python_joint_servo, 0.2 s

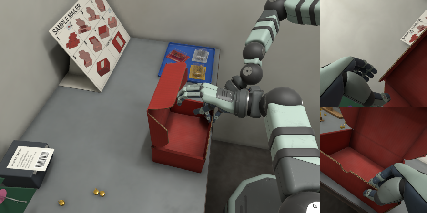R joints 65 47 83 119 25 48 -43, 443 -62 823, 1 42 -91, 100 -2 0, 0, tips 12 31 104, 17 43 105, 2 43 104, -11 43 102. L joints 78 39 96 131 54 87 -41, 519 78 1027, 67 -6 -74, -74 5 -67, 46, tips 12 -10 105, 18 -69 105, 3 -69 105, -11 -69 102. Torso joints 748. Base. Camera 508 538 1504, 13 -67 -73, -98 -21 2
right.servo_j([1.126, 0.812, 1.452, 2.082, 0.444, 0.840, -0.744])
right.gripper.move(0.000)
right.move_thumb(0.012, 0.031, 0.104)
right.move_index(0.017, 0.043, 0.105)
right.move_middle(0.002, 0.043, 0.104)
right.move_ring(-0.011, 0.043, 0.102)
left.servo_j([1.362, 0.673, 1.675, 2.284, 0.938, 1.516, -0.715])
left.gripper.move(0.046)
left.move_thumb(0.012, -0.010, 0.105)
left.move_index(0.018, -0.069, 0.105)
left.move_middle(0.003, -0.069, 0.105)
left.move_ring(-0.011, -0.069, 0.102)
torso.move(0.748)
base.move(0.000, 0.000, 0.000)

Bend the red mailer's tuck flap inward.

right.servo_j([1.128, 0.811, 1.453, 2.082, 0.452, 0.841, -0.737])
right.move_middle(0.001, 0.043, 0.104)
right.move_ring(-0.011, 0.044, 0.101)
left.servo_j([1.203, 0.714, 1.903, 2.297, 0.896, 1.414, -0.928])
left.gripper.move(0.048)
left.move_thumb(0.012, -0.009, 0.105)
left.move_index(0.017, -0.069, 0.105)
left.move_ring(-0.010, -0.070, 0.102)
